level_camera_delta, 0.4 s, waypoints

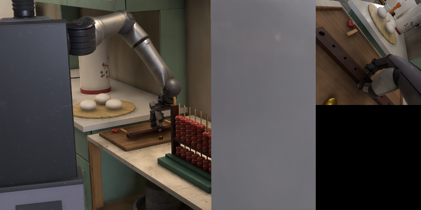R -18 598 1935, 1 100 0, -49 0 87, 18, tips 12 23 104, 21 54 105, 5 54 105, -9 37 46. Base. Camera 628, -1 25 97, 100 3 0

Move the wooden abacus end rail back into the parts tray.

R500503500500500500485t503524491i498489496m499487494r500500500 B500500500
